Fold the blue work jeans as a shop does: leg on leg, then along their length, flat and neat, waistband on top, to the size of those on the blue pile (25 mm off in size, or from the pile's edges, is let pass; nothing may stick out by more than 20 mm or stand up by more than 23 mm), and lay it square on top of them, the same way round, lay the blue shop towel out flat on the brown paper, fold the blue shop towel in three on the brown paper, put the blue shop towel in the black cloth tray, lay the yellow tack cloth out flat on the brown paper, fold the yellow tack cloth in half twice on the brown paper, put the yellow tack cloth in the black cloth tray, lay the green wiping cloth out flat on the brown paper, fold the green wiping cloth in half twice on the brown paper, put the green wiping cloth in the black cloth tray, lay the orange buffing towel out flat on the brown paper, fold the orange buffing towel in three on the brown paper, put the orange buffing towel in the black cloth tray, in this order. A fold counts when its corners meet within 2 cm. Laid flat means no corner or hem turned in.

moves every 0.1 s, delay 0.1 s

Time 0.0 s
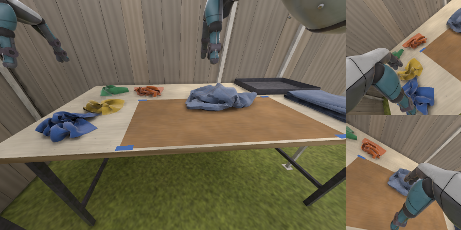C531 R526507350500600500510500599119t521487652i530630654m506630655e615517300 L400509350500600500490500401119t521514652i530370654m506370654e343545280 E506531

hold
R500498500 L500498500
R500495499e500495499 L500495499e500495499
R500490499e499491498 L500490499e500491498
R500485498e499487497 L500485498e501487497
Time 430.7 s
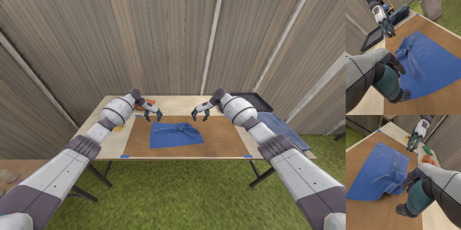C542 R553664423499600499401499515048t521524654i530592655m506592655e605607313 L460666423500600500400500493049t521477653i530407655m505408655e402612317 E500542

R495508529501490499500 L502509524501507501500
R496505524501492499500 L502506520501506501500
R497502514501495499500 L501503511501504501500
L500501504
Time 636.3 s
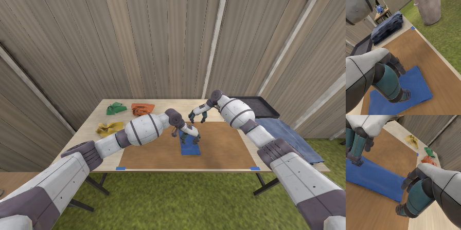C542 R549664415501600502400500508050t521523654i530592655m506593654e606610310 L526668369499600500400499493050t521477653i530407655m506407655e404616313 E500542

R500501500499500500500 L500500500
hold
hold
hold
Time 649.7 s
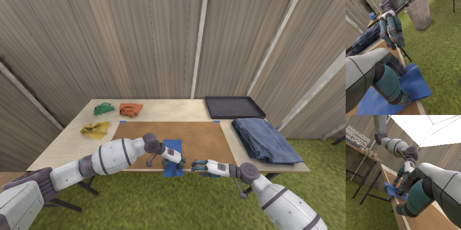C542 R535676323439577520427436524046t521525653i530591655m506591655e634631210 L499684335501600500400501500060t522484653i530405654m506402654e373621286 E500542

L500501501
hold
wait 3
L500495500t500498500i500502500m500501500
L499490500t500490500i500507500m500504500
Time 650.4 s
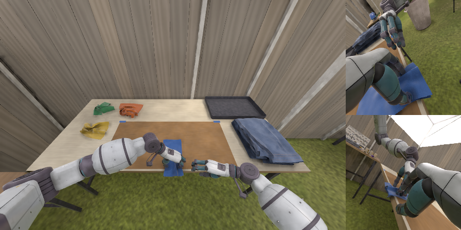C542 R535676323439577520427436524046t521525653i530591655m506591655e634631210 L499683335501600500400501500060t522484653i530405654m506402654e374621286 E500542

R498502500501500501500 L495487499501499498500t501481498i500512499m500507499
R496505501 L490488497501498496500t501474496i500517497m500510498
R492509501501500502500 L481489494500496492500t499503501i500498501m500500501
R489512503501500503500 L473489492500494489500t499508502m500500502
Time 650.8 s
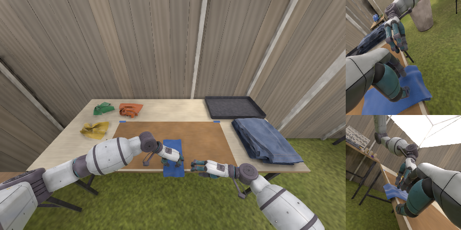C542 R534677323438576521428435524046t521525653i530591655m506591655e632633210 L496678334505600501400505498028t523463651i530419652m506410653e370619284 E500542

R487514503501500504500 L468489492501493488500
R487513503501500504500 L469490492501494488500m500501500
R488511502501500503500 L474495492501494487500
R490509503 L479501493502494486500
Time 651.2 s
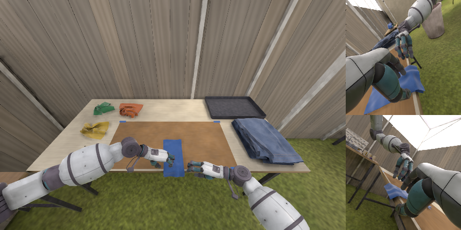C542 R528683325433571522432430522046t521525653i530591655m506591655e624639210 L484673331523597503403523489045t521475653i530409655m506409655e355612270 E500542

R491507502 L483506493502495486500
R490505501 L485509493503495486500
R491504501 L486512493503495485500
R491503501 L487512493504495485500
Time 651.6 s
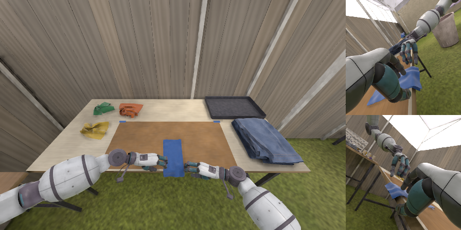C542 R524686325433571522433430522046t521525653i530591655m506591655e620643211 L478675328542590509411543483045t521475653i530409655m506409654e347609255 E500542

R491503500 L487512493504495485500e504517459
R491503501 L487512492503495486500
R491503501 L487512493503495486500
R491504500e497503503 L488513493503495486500
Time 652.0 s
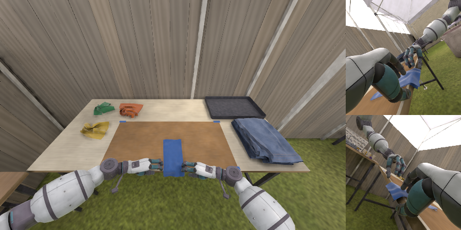C542 R520687326433571522433430522046t521525653i530591655m506591655e618644212 L473680326560579517424562479045t521475653i530409655m506409654e349616238 E500542

R495503500 L492508495503496491500
hold
R500500501 L501500501500500499500
hold
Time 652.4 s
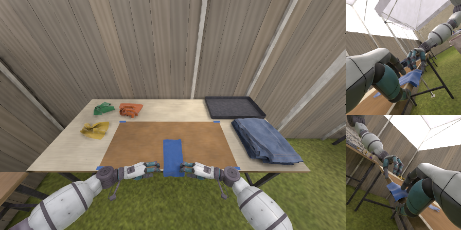C542 R518688326433571522432430522046t521525653i530591655m506591655e617645213 L470681324567571522432571479045t521475653i530409655m506409654e354624225 E500542

L500501500500500500500
hold
R497500499
R493500500
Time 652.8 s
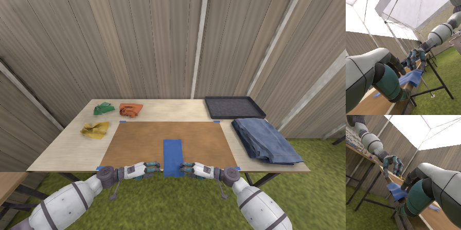C542 R518688326433571522432430522046t521525653i530591655m506591655e617645213 L470682324567571522433571479045t521475653i530409655m506409654e354625225 E500542

R490500500
R490499500
R490499500
R490500500
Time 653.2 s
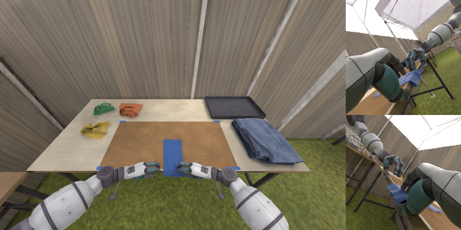C542 R514688326433571522432430522046t521525653i530591655m506591655e616646213 L470682324567571522433571479045t521475653i530409655m506409654e354625225 E500542

R490500500
R491499501
R492498501
R493497500
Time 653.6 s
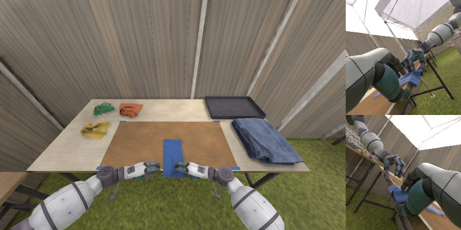C542 R510688326433571522433430522046t521525653i530591655m506591655e614647214 L470682324567571522433571479045t521475653i530409655m506409654e354625225 E500542

R496494499e503498501
R499492498
R501494499
hold
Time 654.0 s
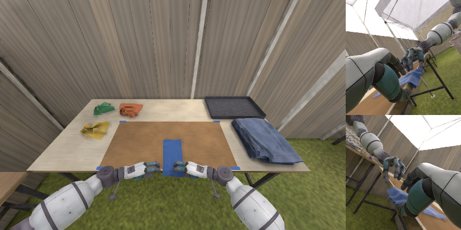C542 R508685326433571522432430522046t521525653i530591655m506591655e614647215 L470682324567571522433571479045t521475653i530409655m506409654e354625225 E500542

hold
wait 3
R500500501
hold
hold
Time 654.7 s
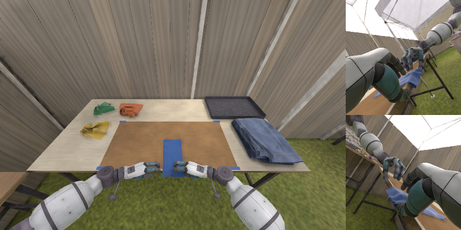C542 R508685326433571522433430522046t521525653i530591655m506591655e615647215 L470682324567571522433571479045t521475653i530409655m506409654e354625225 E500542

hold
R501500499t500504500i500496500m500496500
R502500499t500505500i500494500m500495500
R502500499t500505500i500494500m500494500
R502499499t500505500i500494500m500494500
R502499498t500505500i500494500m500494500
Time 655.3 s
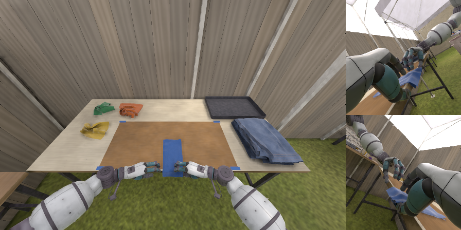C542 R509685326433571522433430522037t522529654i530586655m506587655e615647215 L470682324567571522433571479045t521475653i530409655m506409654e354625225 E500542

R502500499t500505500i500494500m500494500
Rt500505500i500494500m500494500
R501500500t500505500i500494500m500494500
Rt500505500i500494500m500494500
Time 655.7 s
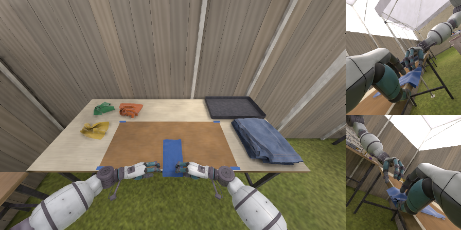C542 R510685326433571522432430522024t522535654i530579655m506579655e615646214 L470682324567571522433571479045t521475653i530409655m506409654e354625225 E500542

Rt500505500i500494500m500494500
Rt500506500i500494500m500494500
Rt500506500i500494500m500494500
Rt499506500i500493500m500494500
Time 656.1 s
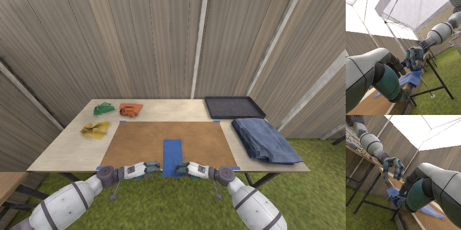C542 R510685325433571522432430522011t522541654i530572655m506572655e615646214 L470682324567571522433571479045t521475653i530409655m506409654e354625225 E500542

Rt499506500i500493500m500494500
Rt500506499i500493499m500494499
Rt500508499i500494498m500493499
Rt500509498i500493498m500496498
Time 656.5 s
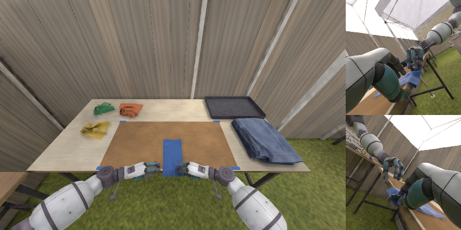C542 R510685325433571522433430522002t521544654i530565656m505567656e615646214 L470682324567571522433571479045t521475653i530409655m506409654e354625225 E500542

Rt501519494i499488496m501494497
Rt503529489i499480492m501490494
Rt503532487i499479491m501488494
hold
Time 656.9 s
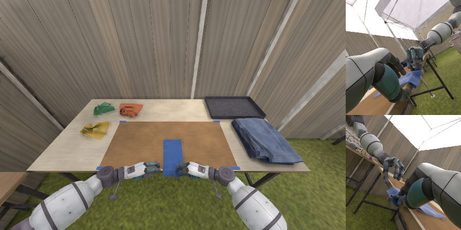C542 R510685325433571522433430522000t522544655i530564655m505565655e615646214 L470682324567571522433571479045t521475653i530409655m506409654e354625225 E500542

hold
Rt504531488
hold
hold
L509506502
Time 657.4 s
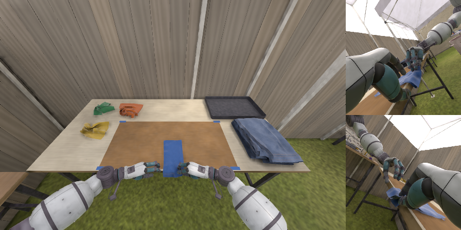C542 R510685325433571522433430522000t520545654i527564655m505563654e615646214 L470682324567571522433571479045t521475653i530409655m506409654e354625225 E500542

L517511504
L521513504e512514509
L520512504
L517508503
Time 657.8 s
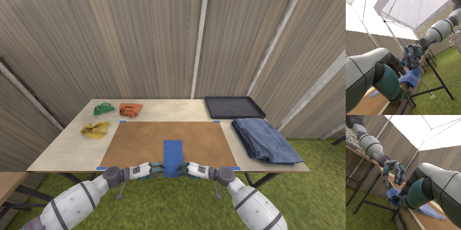C542 R510684325433571522432430522000t520545654i527564655m505563654e615646214 L477686325567571521433571478045t521475653i530409655m506409654e358629227 E500542

L514502502
L512500500
L513500499
L513500500e503502506
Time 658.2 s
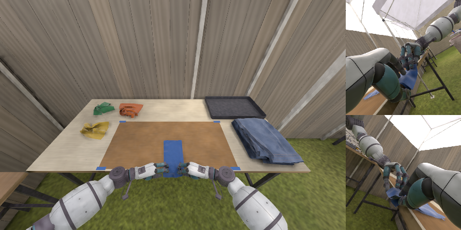C542 R510684325433571522432430522000t520545654i527564655m505563654e616646214 L484688326567571522433571479045t521475653i530409655m506409654e362632229 E500542

L513500501
L512499501
L511500499
L508497500
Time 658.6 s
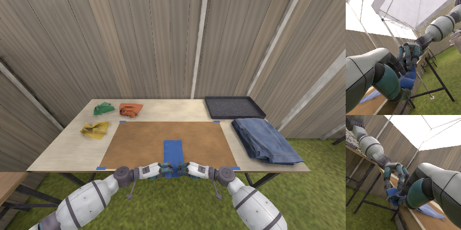C542 R510685325433571522432430522000t520545654i527564655m505563654e615646214 L489688326567571522432571478045t521475653i530409655m506409654e364634232 E500542

L505494500
L502492499
L500492499
L500495500
